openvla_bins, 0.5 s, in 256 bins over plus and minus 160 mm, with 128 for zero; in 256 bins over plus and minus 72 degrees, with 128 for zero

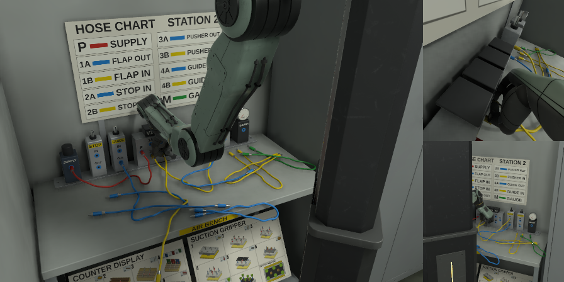R -188 60 1395, -37 77 52, 85 5 53, 0, tips 20 45 128, 24 68 131, 8 54 76, -13 52 67. Base. Camera 733, 0 -89 -46

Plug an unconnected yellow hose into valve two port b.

128 128 128 128 128 128 0 128 128 128 128 128 128 128 128 128 128 128 128 128 128 128
